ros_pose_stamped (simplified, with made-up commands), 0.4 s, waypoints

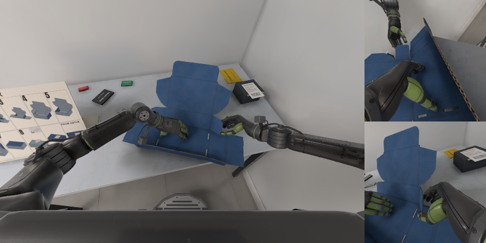R 438 -188 868, 5 77 -64, 99 -13 -9, 36, tips 15 21 124, 21 73 125, 4 72 126, -13 73 122, -27 75 109. L 424 44 814, 15 -4 -99, 9 100 -2, 96, tips 15 12 123, 21 -106 124, 4 -106 125, -13 -107 122, -28 -104 102. Base. Head 0 55. Camera 92 -1 1417, 57 0 -82, 0 -100 0
right_pose: {position: {x: 0.4376, y: -0.1879, z: 0.8678}, orientation: {x: -0.692, y: -0.584, z: -0.292, w: 0.308}}
right_gripper: {position: 0.0364}
right_thumb: {thumb_x: 0.0151, thumb_y: 0.0208, thumb_z: 0.1242}
right_index: {index_x: 0.0212, index_y: 0.0725, index_z: 0.1252}
right_middle: {middle_x: 0.0043, middle_y: 0.0720, middle_z: 0.1255}
right_ring: {ring_x: -0.0127, ring_y: 0.0730, ring_z: 0.1218}
right_little: {little_x: -0.0273, little_y: 0.0746, little_z: 0.1094}
left_pose: {position: {x: 0.4240, y: 0.0436, z: 0.8143}, orientation: {x: 0.042, y: 0.996, z: -0.015, w: 0.074}}
left_gripper: {position: 0.0960}
left_thumb: {thumb_x: 0.0147, thumb_y: 0.0123, thumb_z: 0.1229}
left_index: {index_x: 0.0212, index_y: -0.1062, index_z: 0.1240}
left_middle: {middle_x: 0.0041, middle_y: -0.1062, middle_z: 0.1253}
left_ring: {ring_x: -0.0127, ring_y: -0.1072, ring_z: 0.1219}
left_little: {little_x: -0.0278, little_y: -0.1042, little_z: 0.1023}
base: {forward: 0.0000, left: 0.0000, turn_left: 0.000}
head: {pan: 0.000, tilt: 0.961}

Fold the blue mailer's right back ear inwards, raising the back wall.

right_pose: {position: {x: 0.4256, y: -0.1616, z: 0.8823}, orientation: {x: -0.692, y: -0.584, z: -0.292, w: 0.309}}
right_gripper: {position: 0.0360}
right_thumb: {thumb_x: 0.0150, thumb_y: 0.0210, thumb_z: 0.1242}
right_index: {index_x: 0.0211, index_y: 0.0728, index_z: 0.1252}
right_ring: {ring_x: -0.0127, ring_y: 0.0732, ring_z: 0.1219}
right_little: {little_x: -0.0272, little_y: 0.0744, little_z: 0.1093}
left_pose: {position: {x: 0.4237, y: 0.0445, z: 0.8045}, orientation: {x: 0.041, y: 0.997, z: -0.004, w: 0.071}}
left_thumb: {thumb_x: 0.0167, thumb_y: 0.0103, thumb_z: 0.1239}
left_index: {index_x: 0.0213, index_y: -0.1062, index_z: 0.1241}
left_middle: {middle_x: 0.0029, middle_y: -0.1088, middle_z: 0.1261}
left_ring: {ring_x: -0.0126, ring_y: -0.1067, ring_z: 0.1219}
left_little: {little_x: -0.0278, little_y: -0.1040, little_z: 0.1021}
base: {forward: -0.0001, left: 0.0000, turn_left: 0.000}
